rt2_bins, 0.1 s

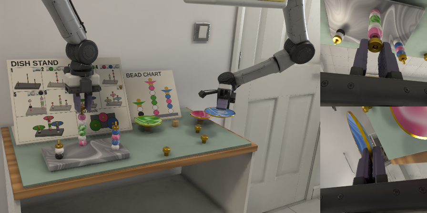R 122 -94 916, -64 63 -44, 31 -30 -90, 4. L 87 484 988, 0 0 -100, 1 -100 0, 20. Base. Camera -898 745 1304, 84 -46 -29, -46 -88 5

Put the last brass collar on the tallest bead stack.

0 128 128 128 128 128 128 255 128 128 125 128 128 128 255 128 128 128
